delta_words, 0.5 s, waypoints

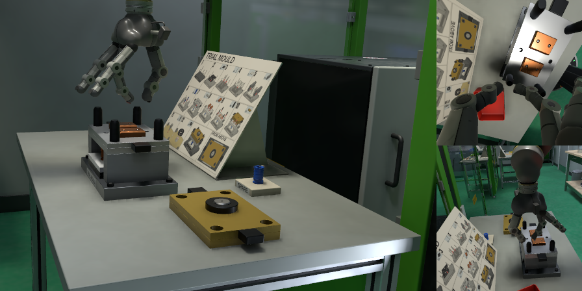R -175 159 1205, 0 100 0, -75 0 -66, 24, tips 0 -25 176, 30 125 156, 0 23 178, -30 125 156. Camera 340, 1 22 98, 100 -5 0

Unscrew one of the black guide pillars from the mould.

R down 32 away 1 open 1t500500500i500499500m500500500r500499500
